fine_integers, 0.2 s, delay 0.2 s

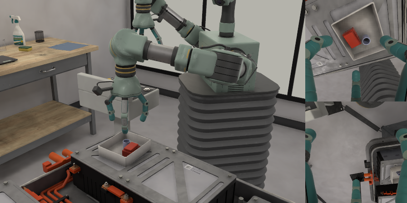R 383 9 357, 0 0 -100, 0 100 0, 142, tips 0 -82 147, 71 41 147, -71 41 147. L 495 433 235, 1 0 -100, 77 -64 1, 93, tips 0 54 146, 47 -27 147, -47 -27 147. Camera 566 1371 681, -15 -91 -38, -99 16 0
38276,931,35700,15,-31386,26,14210,0,-8181,14669,7068,4080,14675,-7069,4079,14675,49506,43343,23517,28414,13274,115,9263,0,5449,14636,4698,-2710,14690,-4685,-2727,14688

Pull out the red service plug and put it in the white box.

38276,941,35700,13,-31392,11,14210,0,-8180,14669,7068,4079,14675,-7068,4079,14675,49057,43664,27516,28423,13294,103,10993,0,6580,14692,5668,-3279,14698,-5653,-3295,14695
